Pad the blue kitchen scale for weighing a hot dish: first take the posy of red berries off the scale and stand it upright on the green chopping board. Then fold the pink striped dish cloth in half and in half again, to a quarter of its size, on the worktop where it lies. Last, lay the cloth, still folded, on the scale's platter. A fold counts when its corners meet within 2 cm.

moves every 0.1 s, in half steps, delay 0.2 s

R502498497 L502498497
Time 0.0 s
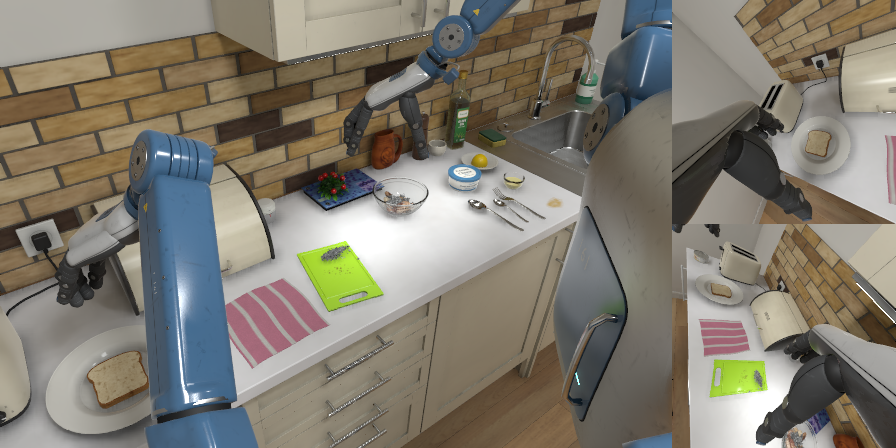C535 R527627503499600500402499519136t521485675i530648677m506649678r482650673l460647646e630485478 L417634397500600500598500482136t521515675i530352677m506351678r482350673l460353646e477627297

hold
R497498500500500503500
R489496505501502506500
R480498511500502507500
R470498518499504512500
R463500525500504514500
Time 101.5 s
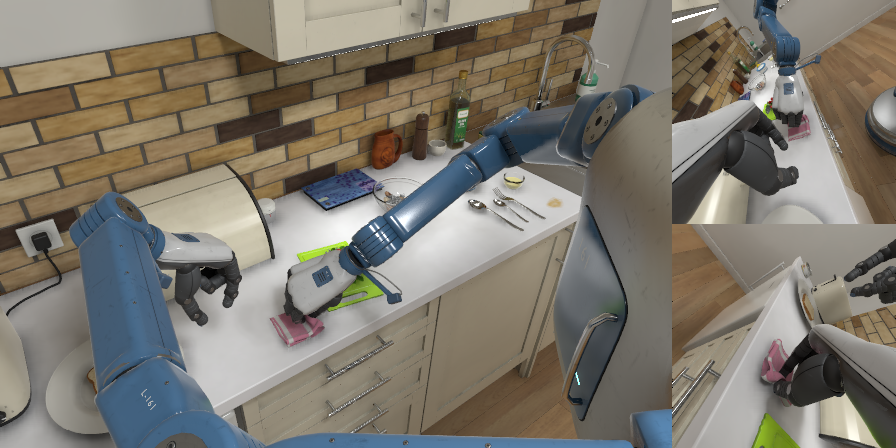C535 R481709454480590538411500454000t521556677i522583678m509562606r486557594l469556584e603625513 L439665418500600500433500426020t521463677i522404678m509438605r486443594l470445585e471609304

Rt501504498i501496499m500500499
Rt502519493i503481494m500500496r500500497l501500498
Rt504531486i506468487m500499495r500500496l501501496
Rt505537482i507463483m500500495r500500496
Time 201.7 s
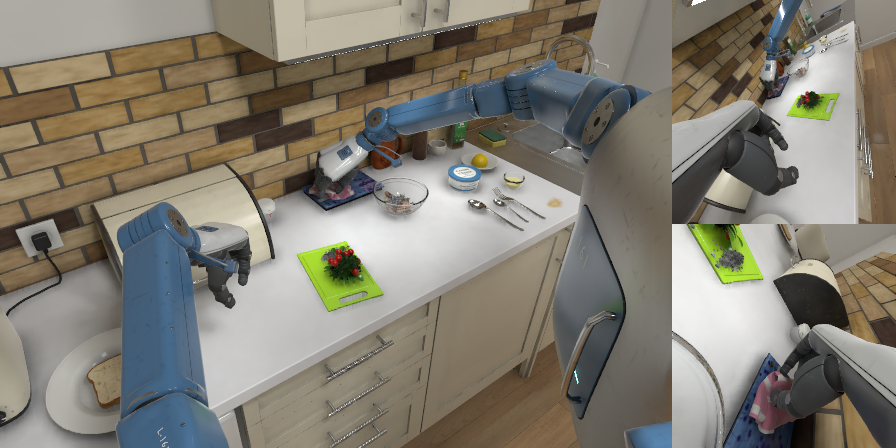C535 R493704581476590535416499445016t521541676i521594677m509562605r486557593l470556585e613600522 L447665431503599510471510405020t521463677i522404678m509438605r486443594l470445585e472616296

Rt500503500i500497500
Rt500503500i500497500
Rt500503500
Rt500503500i500497500
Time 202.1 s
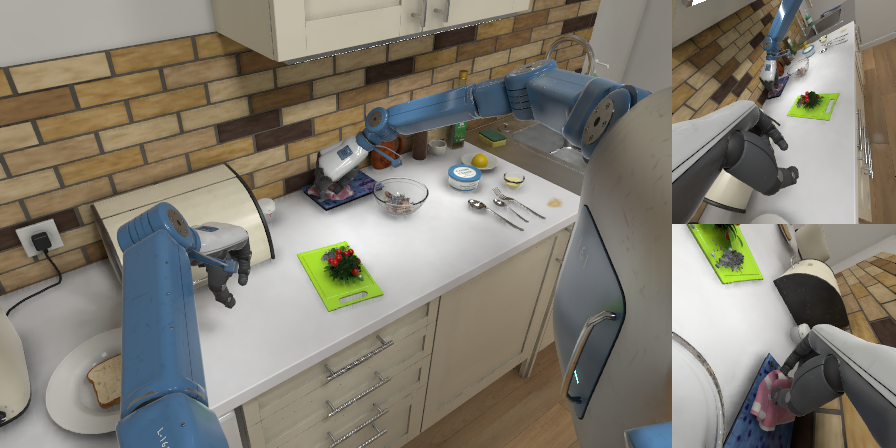C535 R493704581476590535416499445011t521544676i522591678m509562605r486557593l470556585e613600522 L447665431503599510471510405020t521463677i522404678m509438605r486443594l470445585e472616296

Rt500503500i500497500
Rt500503500i500497500
Rt500503500i500496500
Rt500504500
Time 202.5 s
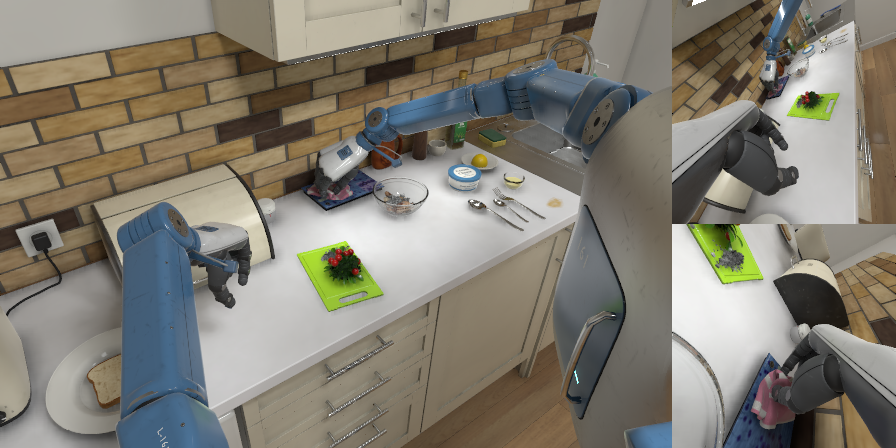C535 R493704581476590535416499445006t521548676i522588678m509562605r486557593l470556585e613600522 L447665431503599510471510405020t521463677i522404678m509438605r486443594l470445585e472616296

Ri501496500
Rt500504500i501496500
Rt500504500
Rt500504500i500496500
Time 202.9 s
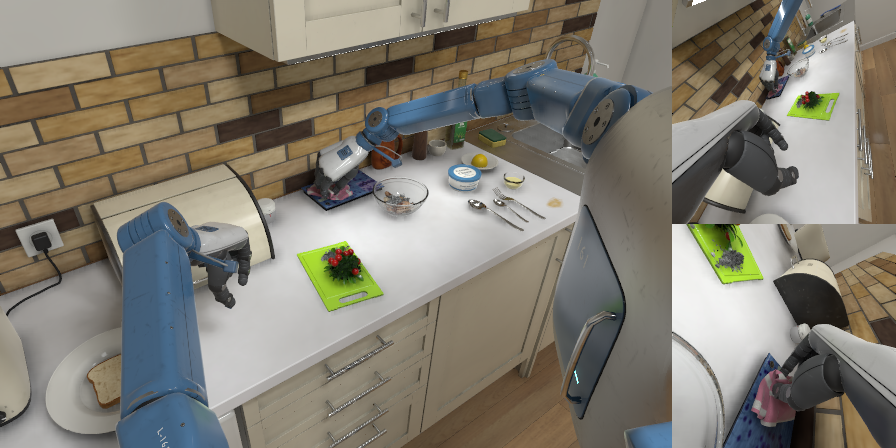C535 R493704581476590535416499445000t522552676i523583678m509562605r486557593l470556585e613600522 L447665431503599510471510405020t521463677i522404678m509438605r486443594l470445585e472616296

Rt500504500i500496500
Rt500504500i500495500
Rt500505500i501495500
Rt500506500i501494500
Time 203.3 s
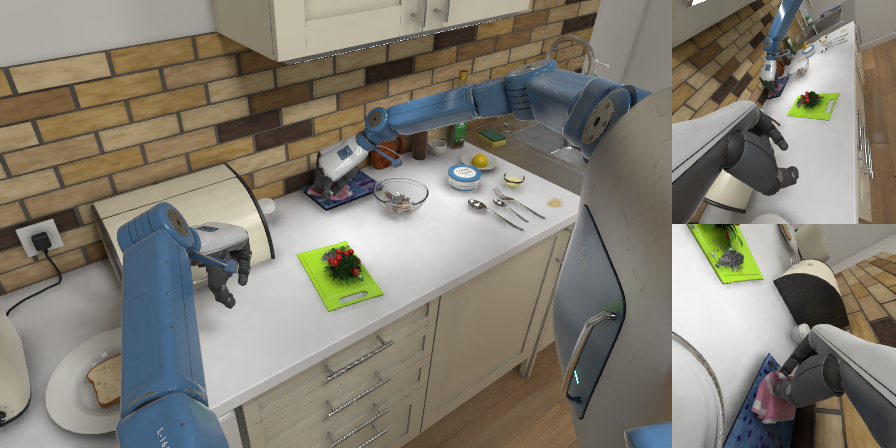C535 R493704581476590535416499445000t522556677i523580678m509562605r486557593l470556585e613600522 L447665431503599510471510405020t521463677i522404678m509438605r486443594l470445585e472616296

Rt500507499i501493499
Rt500506498
Rt501515495i502485495m500500498r499501498l500500498
Rt502523492i504478492m500499495r500500496l501500496
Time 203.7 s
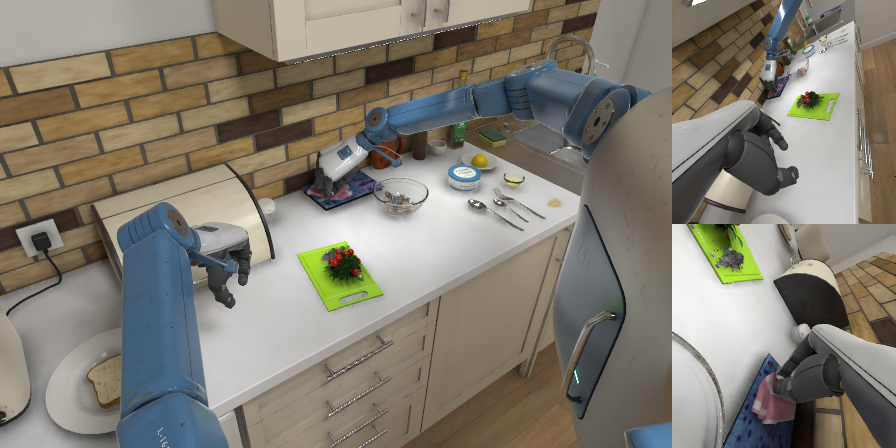C535 R493704581476590535416499445000t521556678i523578680m509562605r486557593l470556585e613600522 L447665431503599510471510405020t521463677i522404678m509438605r486443594l470445585e472616296

Rt502527491i504475491r500500496
Rm500500495r500500496l501501496
Rm500500495r500500496l501501496
Ri505474490m500500496r500501496
Rt503527490m500500496r500501496l500501497
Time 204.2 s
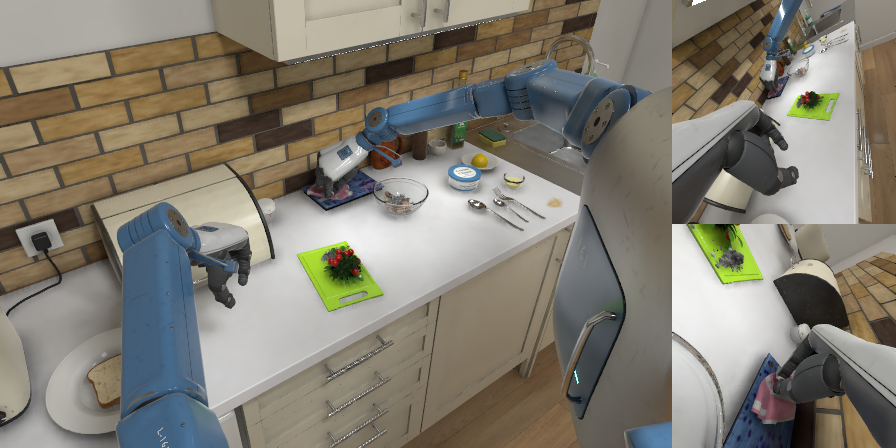C535 R493704581476590535416499445000t521556678i523577679m509561599r486557589l470556580e613600522 L447665431503599510471510405020t521463677i522404678m509438605r486443594l470445585e472616296

Rm500500496r499501496l500501497
Ri496476490m500500496r499501496l500501497
R506490499m500501497l500501497
R508474503t505522493i497479492m500502498r500502498
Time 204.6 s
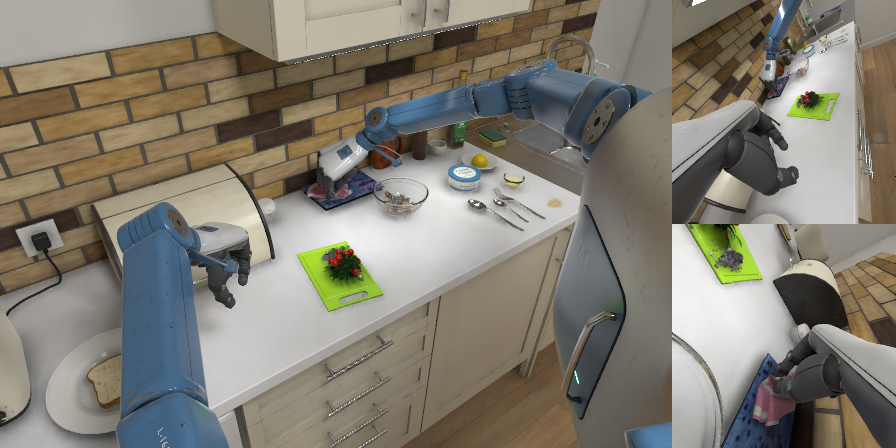C535 R493704581476590535416498445000t521557678i533575679m509562593r486558583l470558576e613599522 L447665431503599510471510405020t521463677i522404678m509438605r486443594l470445585e472616296

R509456509t508516496i502484495m500502498r500502498l500501498
R510452510t508514497i502486496
R512448514498500499500t508515496r499502499
R516448519
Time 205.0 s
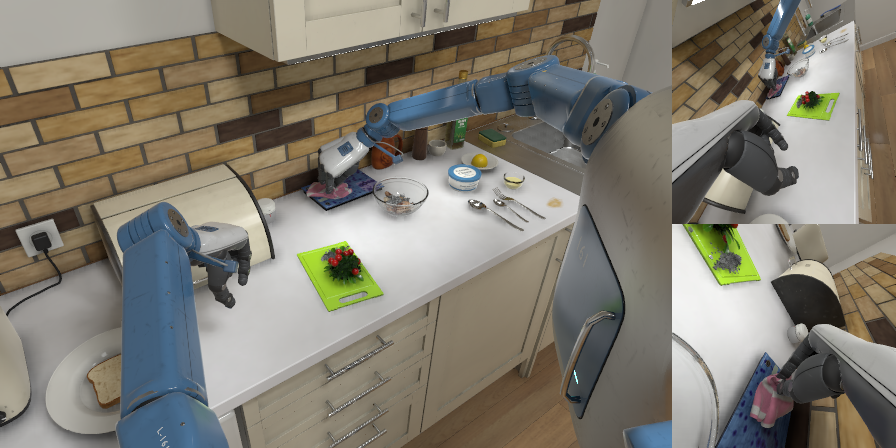C535 R493701582476590535416499445000t514557677i523576679m509564590r486559580l469559573e614597522 L447665431503599510471510405020t521463677i522404678m509438605r486443594l470445585e472616296

R518442527497500498500
R518442527498500496500
R514442522498500496500t508516496i502485495
R513440516t508515496i502486495
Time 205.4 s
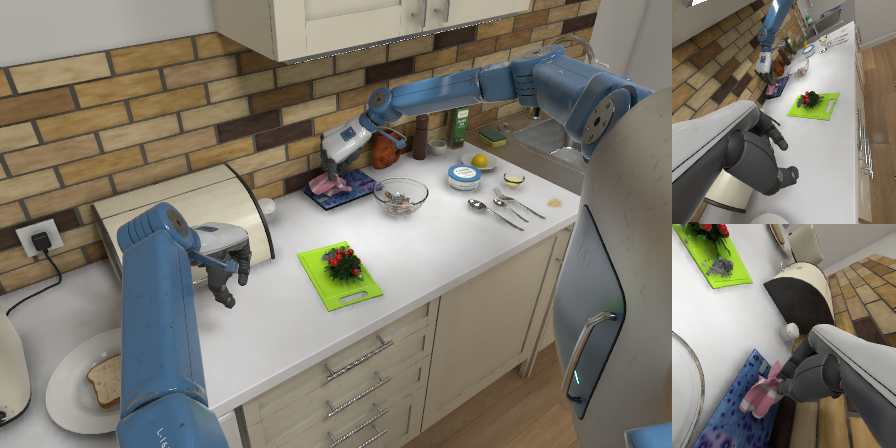C535 R496691586477591534416499445000t514557677i523576679m509564589r485561579l469560572e615592523 L447665431503599510471510405020t521463677i522404678m509438605r486443594l470445585e472616296

R508436510498500499500
R503436502498500499500
R498442499497502498500t508515496i503484495
R498446496t508514496i503485495
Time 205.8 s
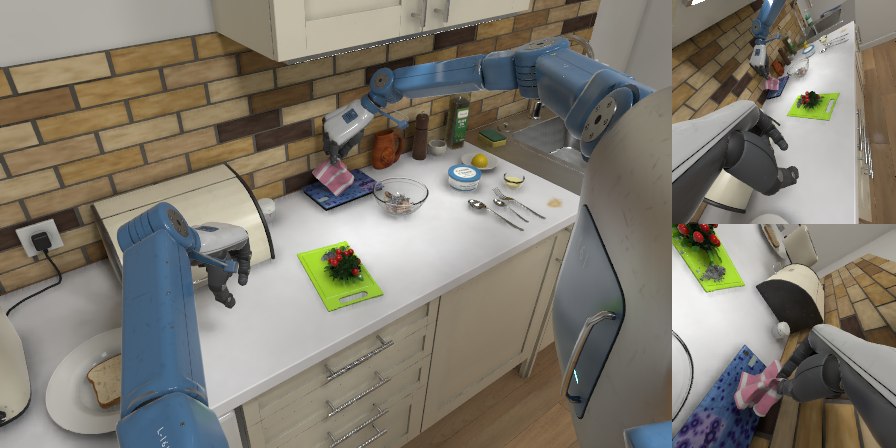C535 R498679591478592533416500445000t514558677i523577679m509564589r485561579l469560572e616587524 L447665431503599510471510405020t521463677i522404678m509438605r486443594l470445585e472616296

R500460497
hold
hold
hold
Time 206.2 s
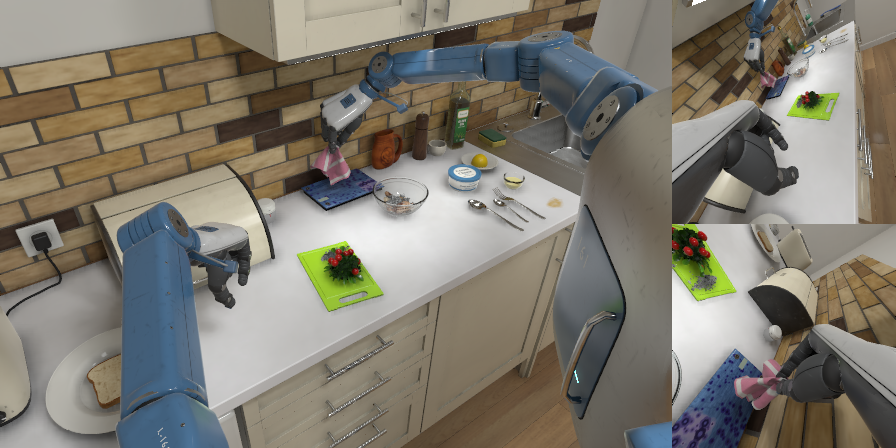C535 R497669591480593532416500446000t515558677i524577679m509564589r485561579l469560572e616584524 L447665431503599510471510405020t521463677i522404678m509438605r486443594l470445585e472616296

hold
hold
hold
hold
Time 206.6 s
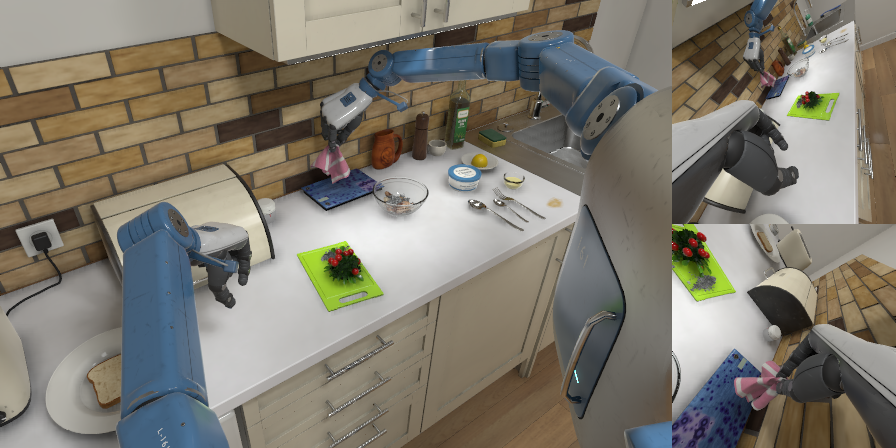C535 R497669591480593532416500446000t515558677i524577679m509564589r485561579l469560572e616584524 L447665431503599510471510405020t521463677i522404678m509438605r486443594l470445585e472616296

hold
hold
hold
hold
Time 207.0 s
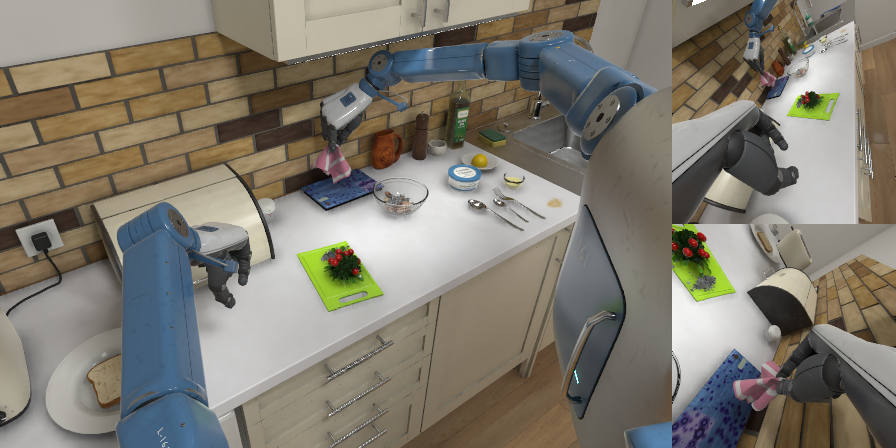C535 R497669591480593532416500446000t515558677i524577679m509564589r485561579l469560572e616584524 L447665431503599510471510405020t521463677i522404678m509438605r486443594l470445585e472616296

hold
hold
hold
hold
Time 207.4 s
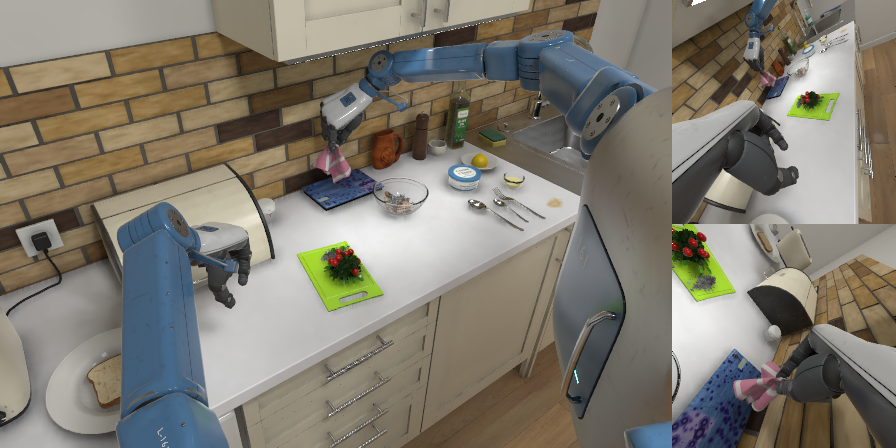C535 R497669591480593532416500446000t515558677i524577679m509564589r485561579l469560572e616584524 L447665431503599510471510405020t521463677i522404678m509438605r486443594l470445585e472616296

hold
hold
hold
hold
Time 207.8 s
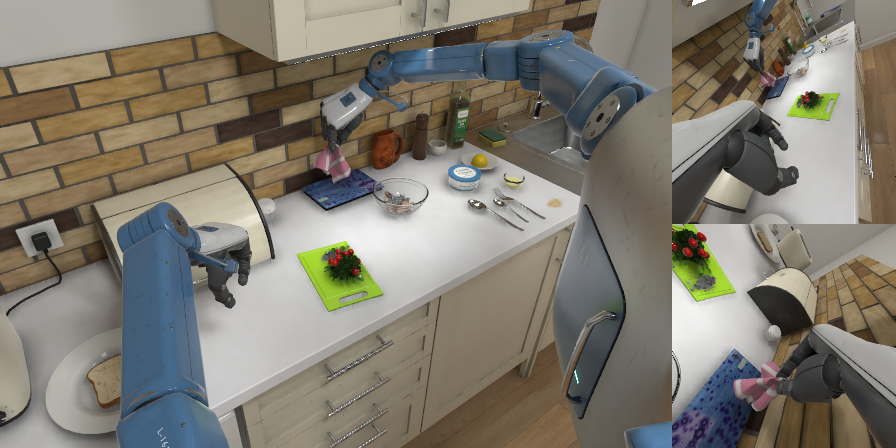C535 R497669591480593532416500446000t515558677i524577679m509564589r485561579l469560572e616584524 L447665431503599510471510405020t521463677i522404678m509438605r486443594l470445585e472616296

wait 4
R501494491 L499498494
R493490471t507513497i501486496 L483498483499506502500
R484484447500500497500i501487496 L465500470499510502500e497488515
R474478418501500496500 L448500459496514502500e497480515
R465470400501500496500 L443502453496514502500
R463472389501500496500i502486495 L441500451496516502500
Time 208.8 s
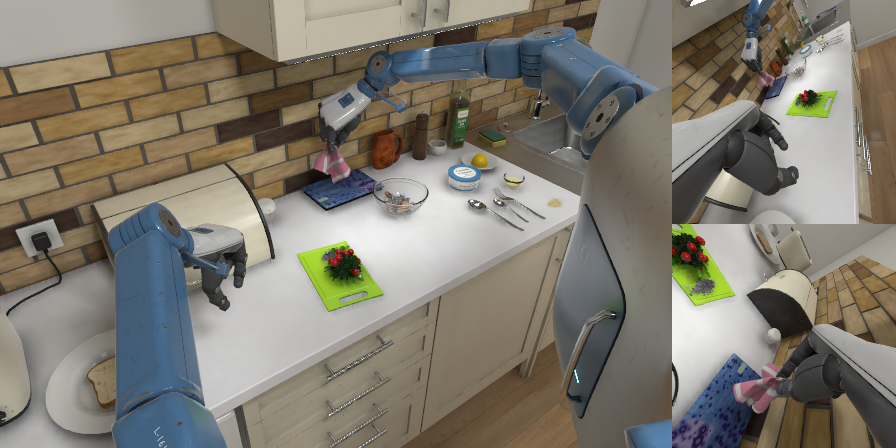C535 R495669586481593532416501446000t515557678i524577679m509564589r485561579l469560572e617582524 L444665429503600509467509406020t521463677i522404678m509438605r486443594l470445585e472615295

R466472388499502494500t508515496i502485495 L440502453495516504500
R469478388496502495500t508516495i502484495 L441502456493516503500
R471478389496500495500t508517495i503482494 L441502456493516503500
R474482387496500495500t508519495i503481494 L442502454493516503500
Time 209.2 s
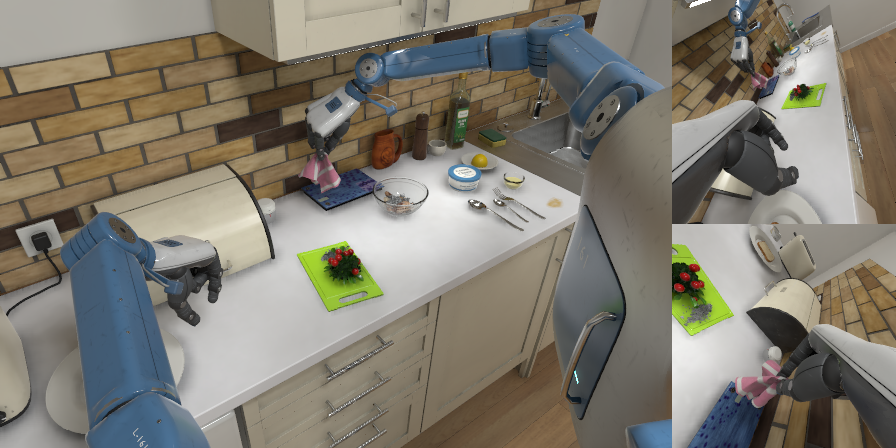C535 R488664566485593533415505447000t515558678i524577679m509564589r485561579l469560572e620576524 L431667419502600507457507410020t521463677i522404678m509438605r486443594l470445585e471612297

R476484385498500496500t508519494 L443502453494516505500
R478486382496500495500 L451498458495514504500
R481486381496500495500 L459498464495512504500
R482488382496500495500 L476498478
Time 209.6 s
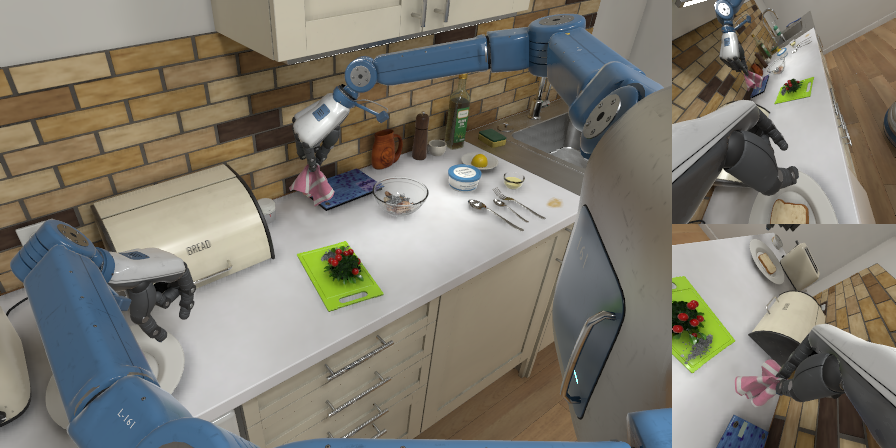C535 R483661544489594532415508448000t515556678i525575679m509564589r485561579l469560572e620576524 L419668410501600503447503415020t521463677i522404678m509438605r486443594l470445585e471608303

R481488384496500495500e463550501
R478490385497500493500e456554501
R476492385497500493500e445564498
R471498384497502493500
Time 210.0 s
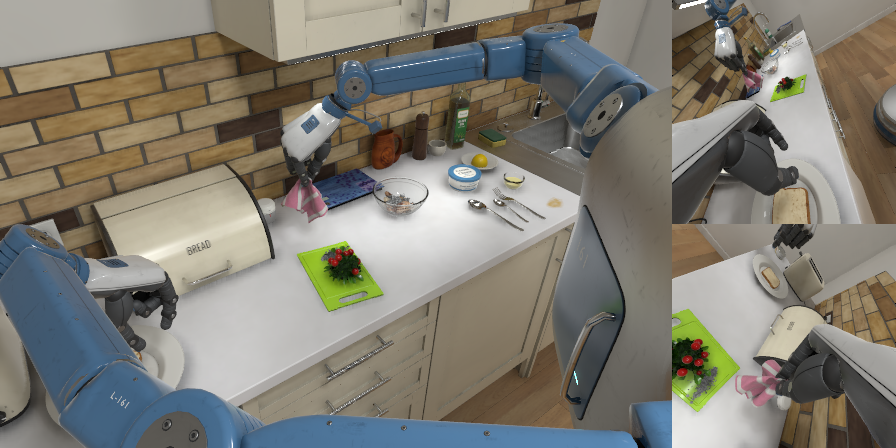C535 R479659521493595531415511449000t515556678i525574679m509564589r485561579l469560572e616581524 L413668406501600501443502418020t521463677i522404678m509438605r486443594l470445585e471604307

R467504387
R459510391498500499500
R454516395499498502500
R449522398499498504500
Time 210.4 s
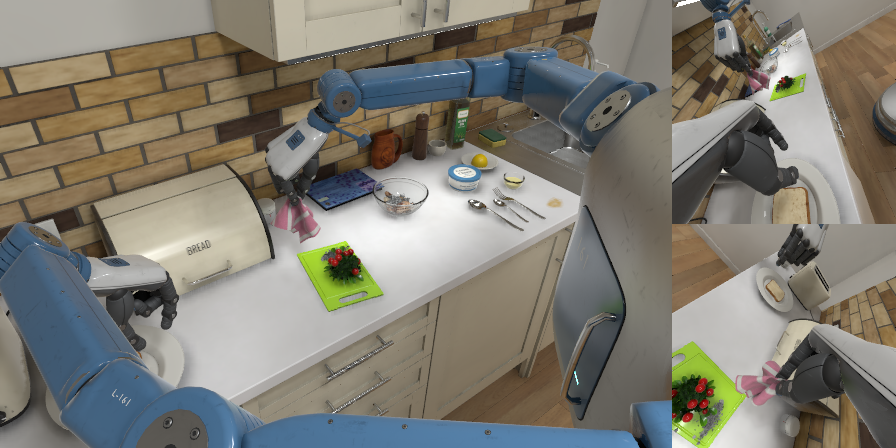C535 R473658499498595530415514450000t515556678i525574679m509564589r485561579l469560572e606593523 L413668406500600501443500418020t521463677i522404678m509438605r486443594l470445585e471604307

R445526400501498506500
R444530402501500506500t507519495i501485495
R443532404501500506500t507520494i501484494
R442532405500500507500
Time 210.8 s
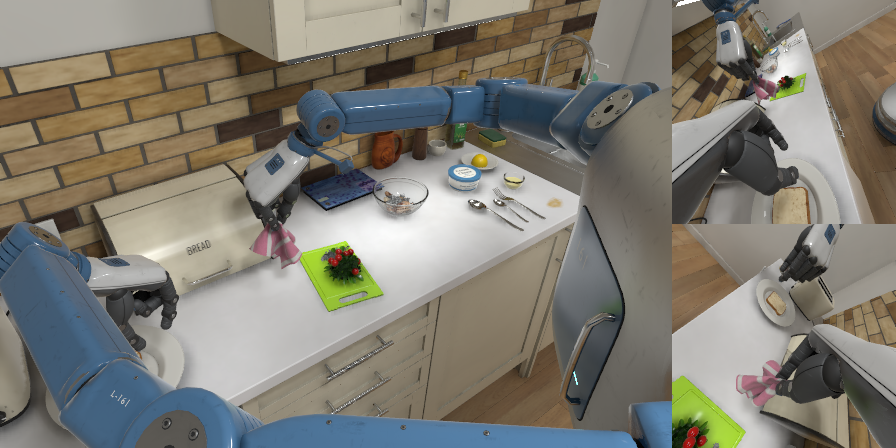C535 R463663479496595530415512449000t515556678i525574679m509564589r485561579l469560572e592608519 L413668406500600500443500418020t521463677i522404678m509438605r486443594l470445585e471604307

R443532407500498507500
R447530409
R456532420501498506500
R483538451500500507500e480532476
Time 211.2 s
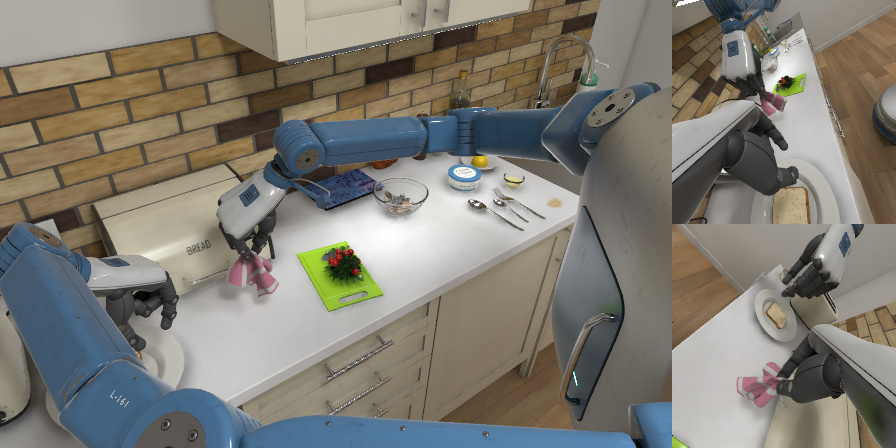C535 R450669460493595530414509449000t514557677i523576679m509564589r485561579l469560572e576621511 L413668406500600501443500418020t521463677i522404678m509438605r486443594l470445585e471604307

R515546486498500510500
R537548514498500510500
R544548521496498509500
R543542523496498509500t508517496i503484495
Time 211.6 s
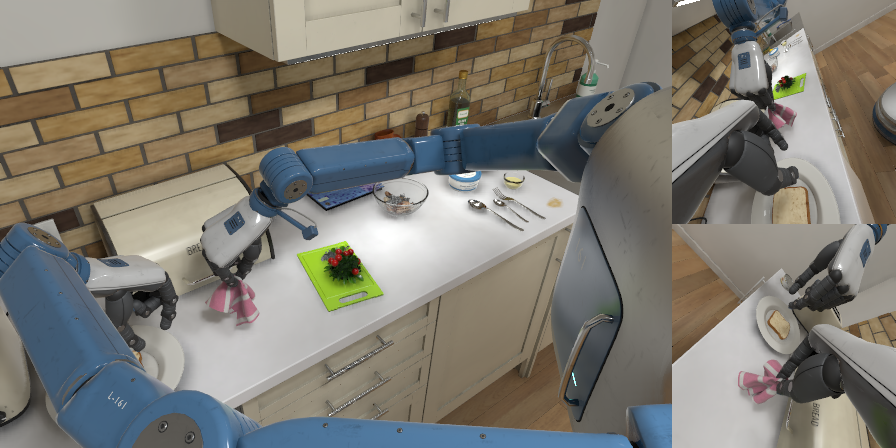C535 R445677449489595529414506449000t514557677i523576679m509564589r485561579l469560572e571628506 L413668406500600501443501418020t521463677i522404678m509438605r486443594l470445585e471604307

R543540523496500509500t508515496i503486495
R544538524494500508500t508511498i502489497
R548536526495500507500t507512497m500500501r500500501l501499501
R549532527495500507500t507515496i501490497m500500502
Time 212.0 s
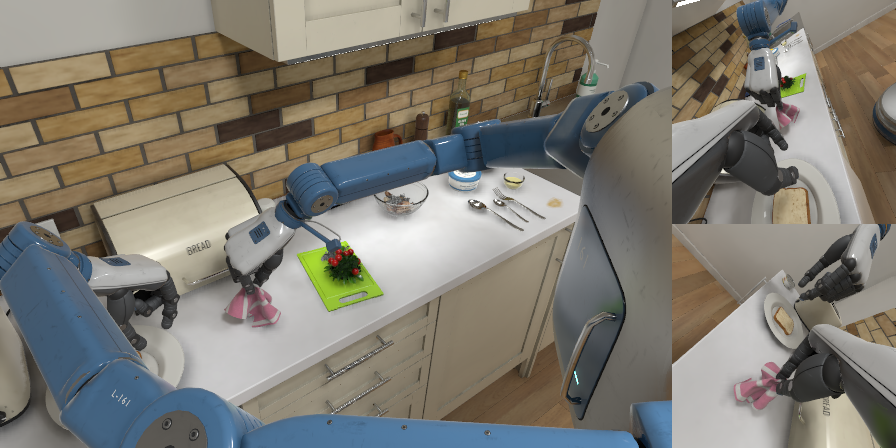C535 R453686454483595527414499449000t515556678i524575679m509564589r485561579l469560572e584628510 L413668406500600501443500418020t521463677i522404678m509438605r486443594l470445585e471604307

R549530524497500508500t507514496i501491497m500500501
R546530522497500508500i501490497m500500501r500500501l501500501
R538526519495498507500
R524514512m500499501
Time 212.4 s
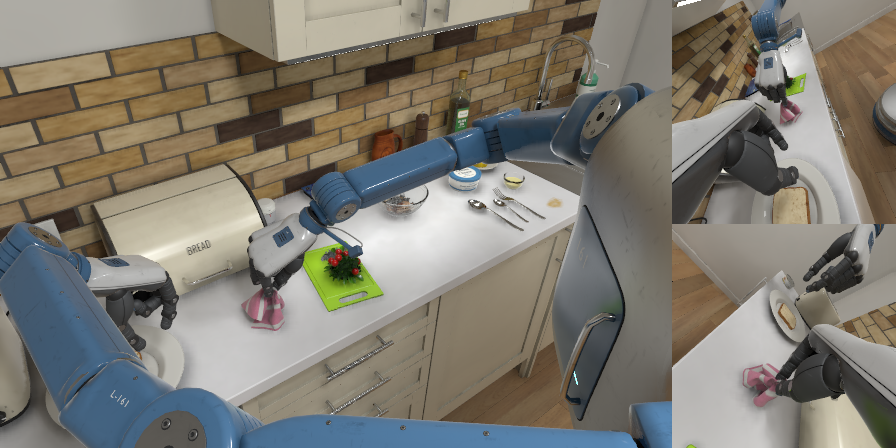C535 R462693459478595524414493449000t515555678i524575679m509564590r486561580l469559573e597623514 L413668406500600501443501418020t521463677i522404678m509438605r486443594l470445585e471604307

Ri501491497m500499501r500499501l501500501
Rt507515497i501490497
Rt507514497i501491497m500500501
hold
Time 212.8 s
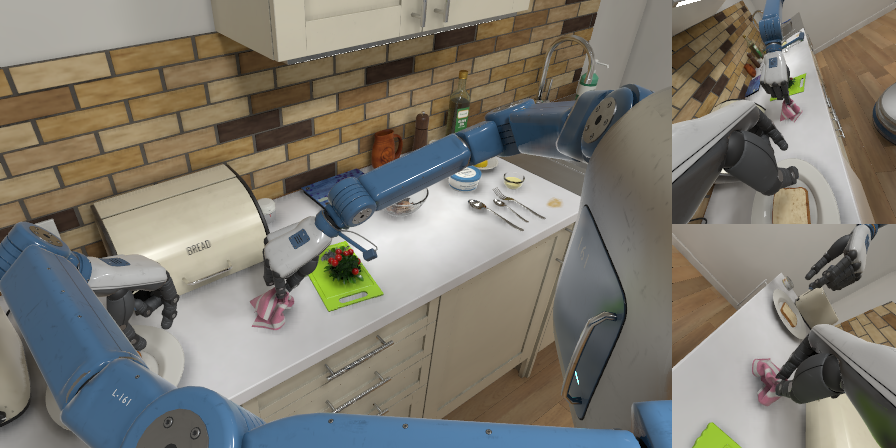C535 R467697462475594521415489448000t515555678i524574679m509563592r486560582l469559574e603620516 L413668406500600501443500418020t521463677i522404678m509438605r486443594l470445585e471604307

hold
R504498498
R503500500
R503500500
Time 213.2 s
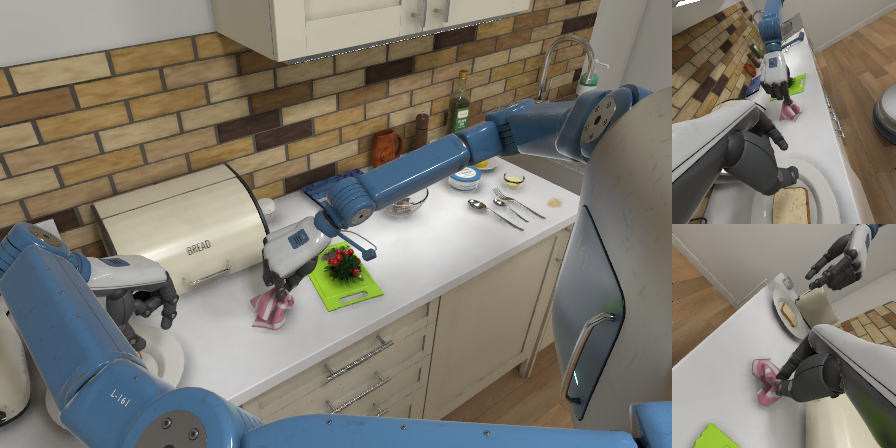C535 R467697462475595521415490448000t515555678i524574679m509563592r486560582l470559574e603620516 L413668406500600501443501418020t521463677i522404678m509438605r486443594l470445585e471604307

hold
hold
hold
hold
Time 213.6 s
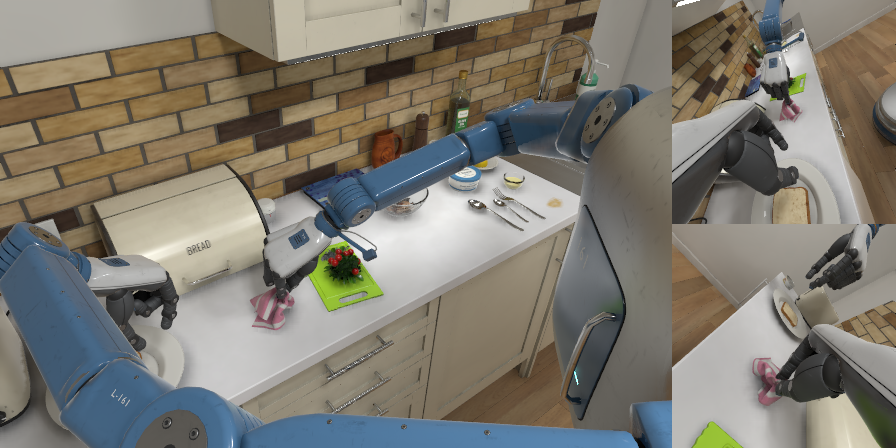C535 R467698462475595521415490448000t515555678i524574679m509563592r486560582l470559574e603620516 L413668406500600501443501418020t521463677i522404678m509438605r486443594l470445585e471604307

R509506501500502497500
R515516506500502493500
R519522508499500492500
R518522510497498490500
R519522508497500490500
R517518507499500492500
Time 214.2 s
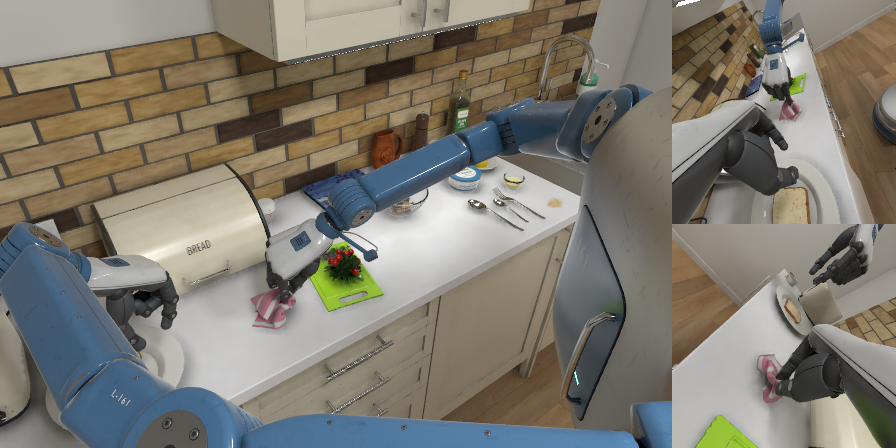C535 R469700463479595521414493449000t515555678i524574679m509563592r486560582l470559574e604619516 L413668406500600501443501418020t521463677i522404678m509438605r486443594l470445585e471604307

R512510504
hold
hold
hold
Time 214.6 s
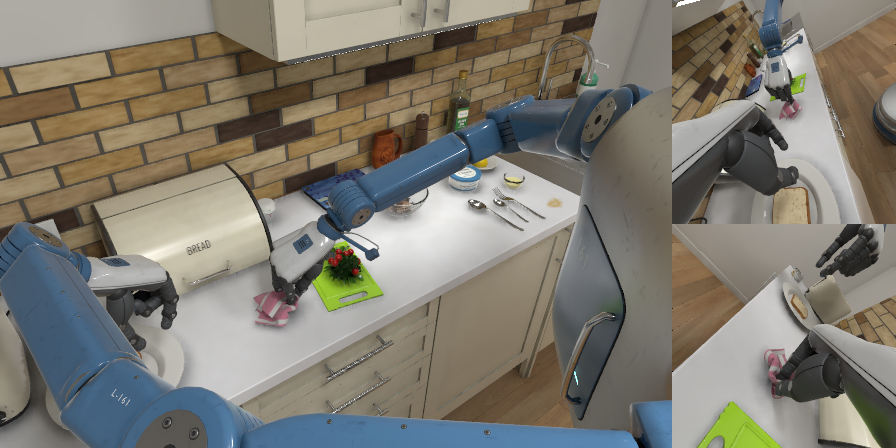C535 R472705465484597520414496448000t515555678i524574679m509563592r486560582l470559574e604618516 L413668406500600501443500418020t521463677i522404678m509438605r486443594l470445585e471604307

hold
hold
R501498496
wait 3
R502494497t506511497i500494498m500500501r500500501l501499501 L512504511500502500500t500501500i500498500
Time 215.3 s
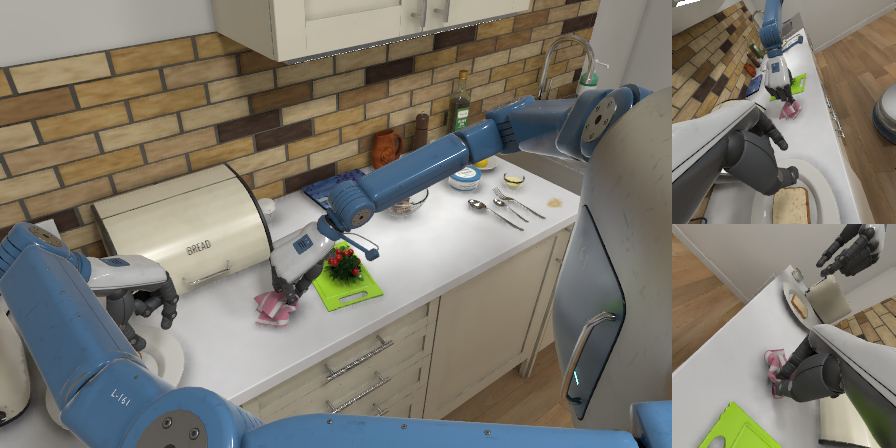C535 R472705465484597520414496448000t515555678i524574679m509563592r486560582l470559574e604618516 L413668406500600501443500418020t521463677i522404678m509438605r486443594l470445585e471604307

Rt506499499i498506501m500499506r500499503l501498503 L523512526500504500500
Rt506486499i497518500m500498510r500498509l501497505 L531518539500506500500t500501500e513496551
R503494500t506482499i498523500m499499511l501498508 L533518540499506502500e512490550
R504482498t502484499i499516498m500500503r500499507l500499506 L531516539e510486549
R506466499t500492499i499509499m500501503l500500504 L532516537500504500500e513488551
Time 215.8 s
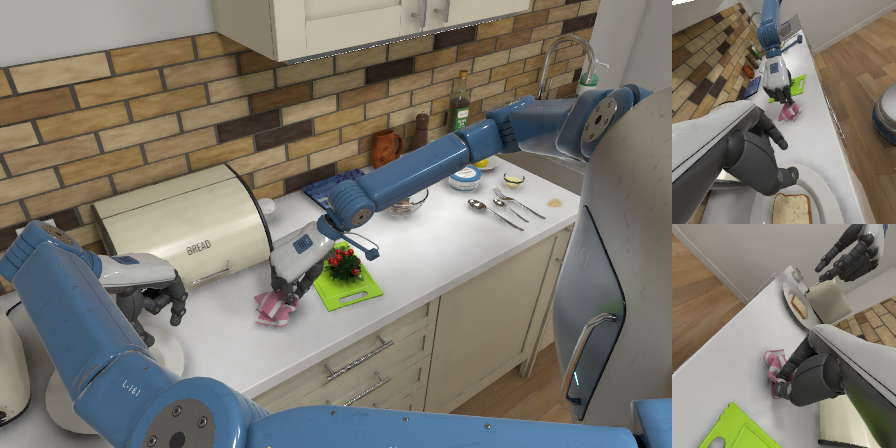C535 R472704465484597520414496448000t520551678i522580680m509562599r486558587l470556578e604618516 L416670411501600501441501419022t521464677i522403678m509438605r486443594l470445585e472605312

R507458500t500498500 L531516536502506501500e514488554
R507454500 L532516537502506501500e517494556
R509444504498504496500 L529516535502504501500
R513434506496508495500 L525514530502504501500
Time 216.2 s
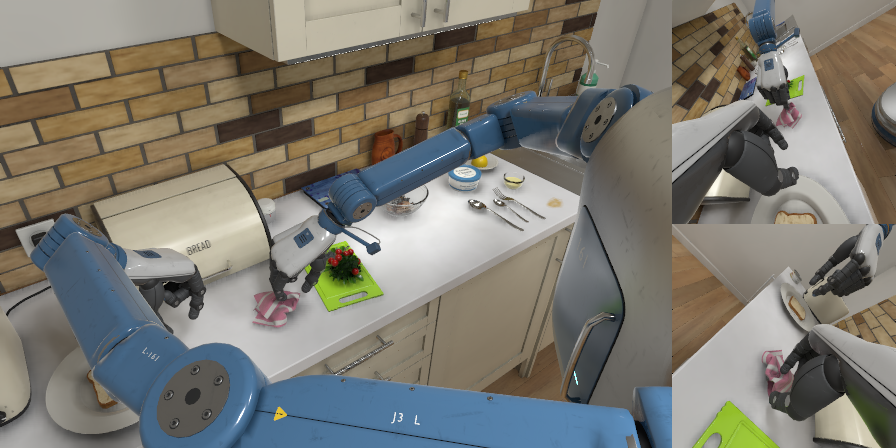C535 R473700465484597520414496448023t521535677i521597678m509562605r486557594l470555584e604615518 L422674419500600500438500422022t521464677i522403678m509438605r486443594l470445585e473603318

R518422510495510494500 L517508517
R522418511494512491500
R519424511496510492500 L505496493500500500500
R515442506497508493500
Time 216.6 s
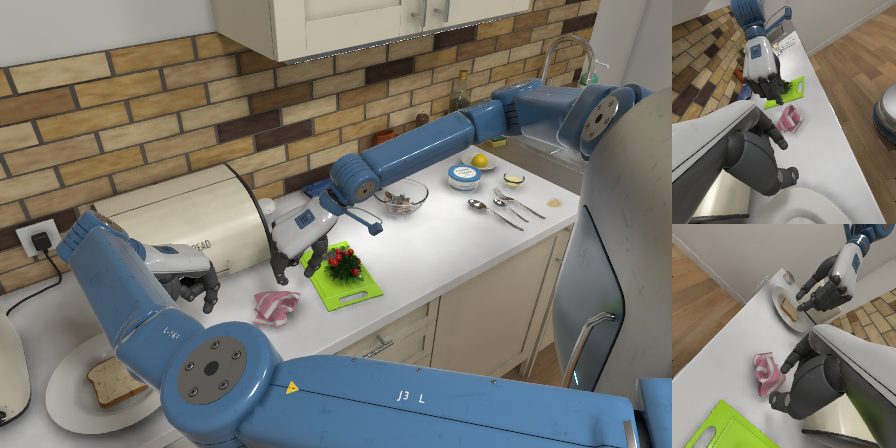C535 R475688467487597518412497452023t521536677i521597678m509562606r486557594l470555585e606608520 L426678426500600500436500423022t521464677i522403678m509438605r486443594l470445585e476603324

R508468503
R503486500498502499500 L504498498
hold
hold
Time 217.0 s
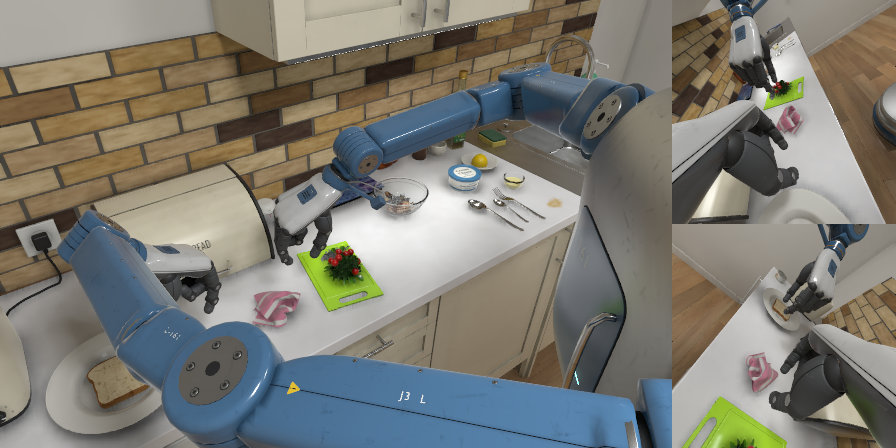C535 R478676469492598517409500457023t521536677i521598678m509562606r486557594l470555585e608600522 L426678426500600500436500423022t521464677i522403678m509438605r486443594l470445585e476603324

L503496495
hold
hold
L505496493
L505496493
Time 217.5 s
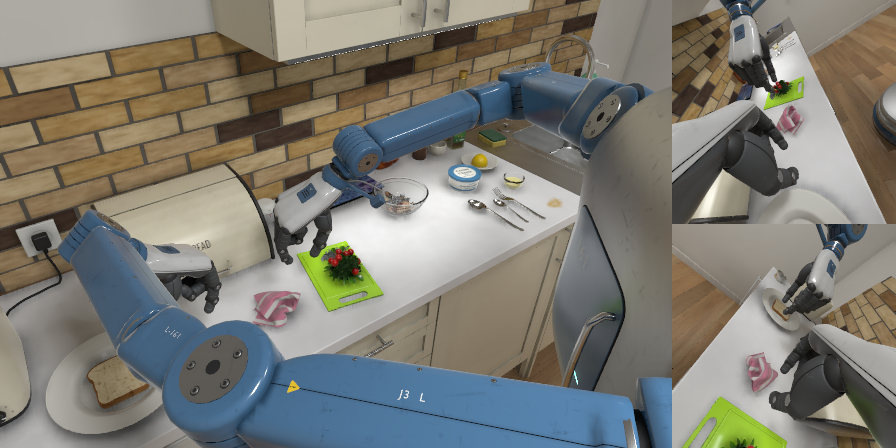C535 R478676469492598516409500458023t521536677i521598678m509562606r486557594l470555585e608600522 L426678426500600500436500423022t521464677i522403678m509438605r486443594l470445585e476603324

hold
L503496495
hold
hold
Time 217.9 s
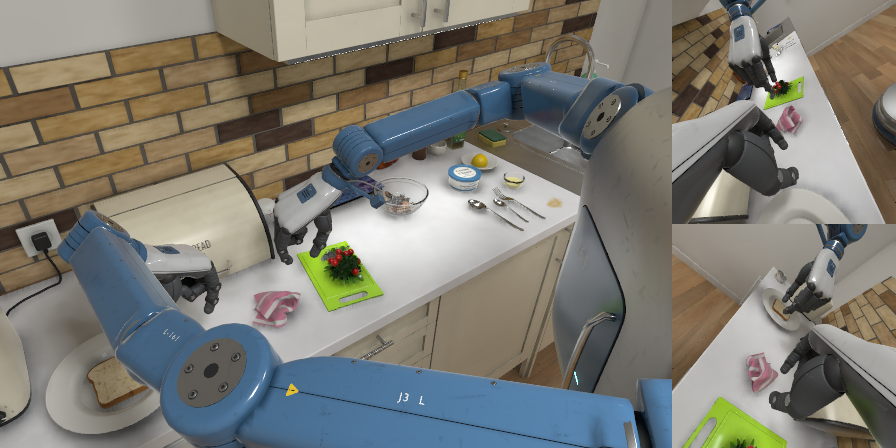C535 R478676469492598516409500458023t521536677i521598678m509562606r486557594l470555585e608600522 L426678426500600500436500423022t521464677i522403678m509438605r486443594l470445585e475603324

R512494514500502500500 L514504508508496496500t500503500i499497500
R521490532501506498500 L527510524516492492500t500504500i499496500e507518505
R529488545502508501500 L541522539522486486500e508530496
R532486549502508501500 L549524549528484485500t500502500i500499500e507538490
R535488551502508501500 L552532551530482482500e514552488
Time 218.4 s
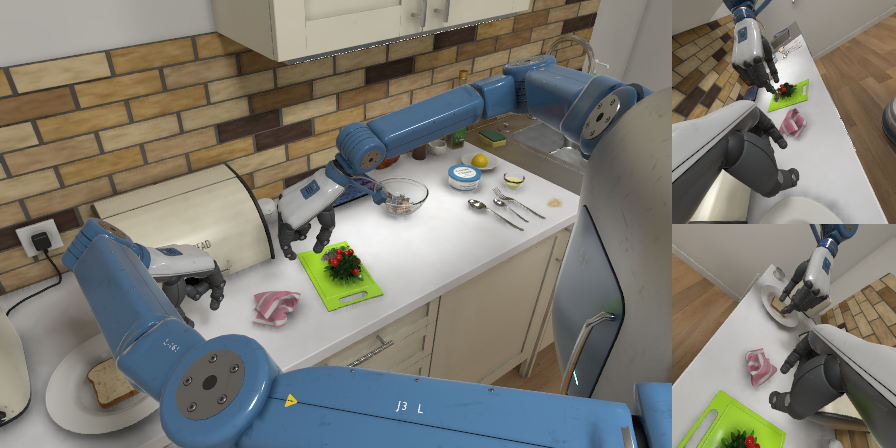C535 R481675473493598517408500460023t521536677i521598678m509562606r486557594l470555585e610597523 L429679429504600506439507421027t521467677i521400678m509438605r486443594l470445585e475605322

R532486552503510500500 L554532552533480481500e516564487
R532486549503510500500 L554532555533480481500e521564491
R532488549503508500500 L553534554533480481500e528568495
R528488544502508501500 L549534552533482481500e535572505
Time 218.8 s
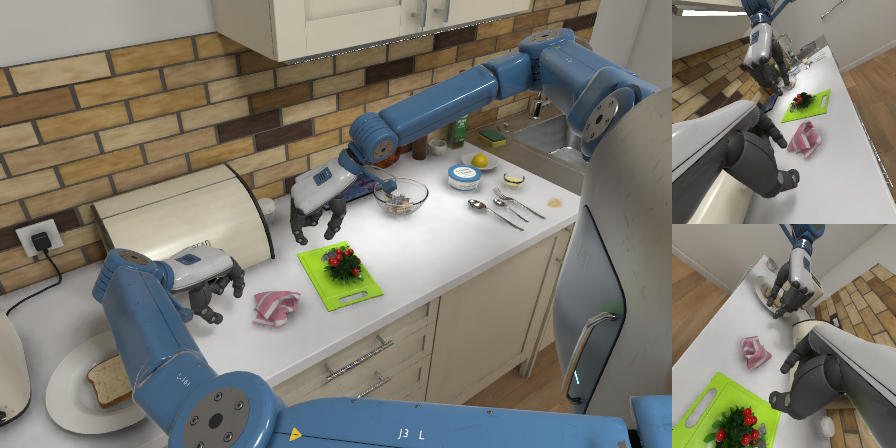C535 R487673484493598518406500466023t521536677i521598678m509562606r486557594l470555585e617584524 L440686442514596526451529418028t521468677i521399678m509438605r486443594l470445585e477614317

R524490536502506501500 L547538548530484485500
R515492520 L539538542521488491500
L532538535512492494500
L522534528
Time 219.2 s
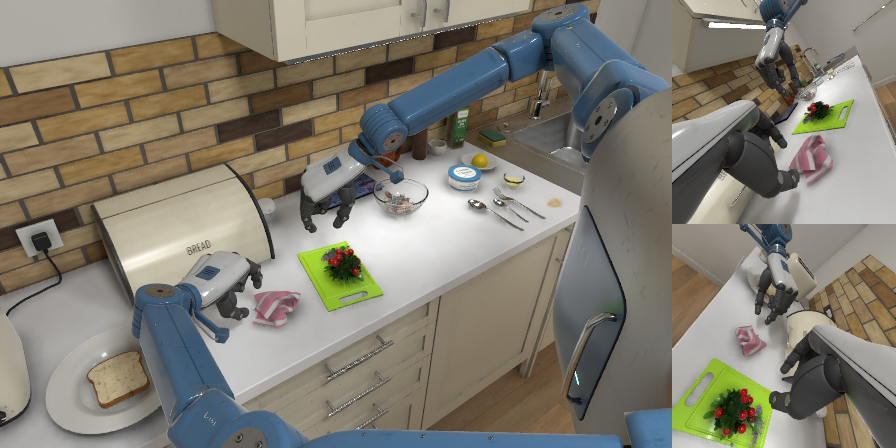C535 R492672493494598520405500470023t521536677i521598678m509562606r486557594l470555585e622572523 L449692454520587546465550421028t521468677i521399678m509438605r486443594l470445585e482627316

L518532523
L512520511
L508506503500500503500
hold
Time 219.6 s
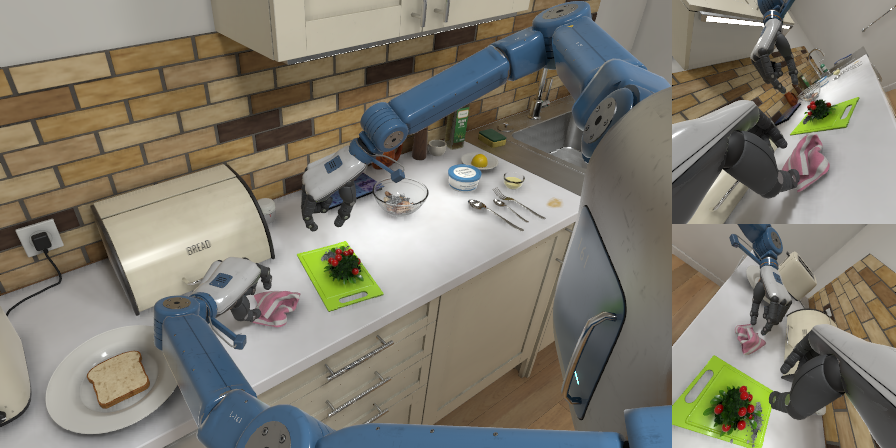C535 R492672494494598520405500470023t521536677i521598678m509562606r486557594l470555585e623570523 L453700460521585549468553422028t521468677i521399678m509438605r486443594l470445585e488634322

hold
hold
L502496497
hold
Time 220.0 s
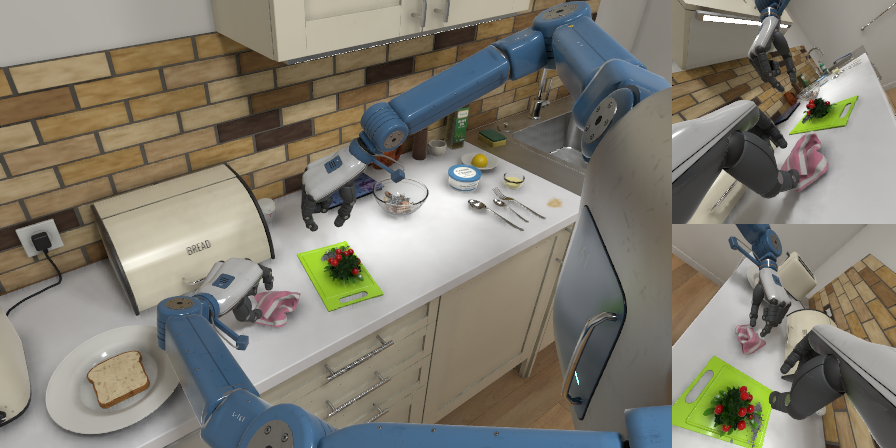C535 R492671493494598520405500470023t521536677i521598678m509562606r486557594l470555585e623570523 L453700460520585549467553422028t521468677i521399678m509438605r486443594l470445585e489634323

L501496498
hold
hold
hold
L500504497497500500500
